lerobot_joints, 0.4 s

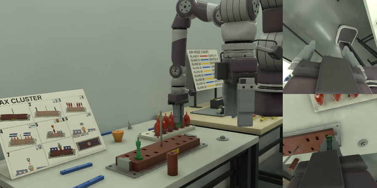R joints 25 20 40 116 -1 3 18, 298 -299 935, 0 0 -100, -66 -75 0, 17. L joints 51 1 23 121 1 35 -52, 240 409 1093, 1 -1 -100, 0 -100 1, 94. Torso joints 806. Base. Camera 425 1041 1222, 3 -99 -12, -100 -3 -3
{"right_j1.pos": 24.9, "right_j2.pos": 20.1, "right_j3.pos": 40.0, "right_j4.pos": 116.2, "right_j5.pos": -1.0, "right_j6.pos": 3.4, "right_j7.pos": 17.6, "right_grip.pos": 18, "left_j1.pos": 51.2, "left_j2.pos": 1.4, "left_j3.pos": 22.7, "left_j4.pos": 120.9, "left_j5.pos": 0.9, "left_j6.pos": 35.0, "left_j7.pos": -52.0, "left_grip.pos": 100, "t1.pos": 805.7, "forward.pos": 0.0, "left.pos": 0.0, "turn_left.pos": 0.0}

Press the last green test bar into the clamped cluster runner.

{"right_j1.pos": 15.4, "right_j2.pos": 17.5, "right_j3.pos": 50.1, "right_j4.pos": 120.6, "right_j5.pos": 0.4, "right_j6.pos": -8.3, "right_j7.pos": 25.7, "right_grip.pos": 0, "left_j1.pos": 51.3, "left_j2.pos": 1.4, "left_j3.pos": 22.7, "left_j4.pos": 121.0, "left_j5.pos": 1.0, "left_j6.pos": 35.1, "left_j7.pos": -52.1, "left_grip.pos": 100, "t1.pos": 805.7, "forward.pos": 0.0, "left.pos": 0.0, "turn_left.pos": 0.0}
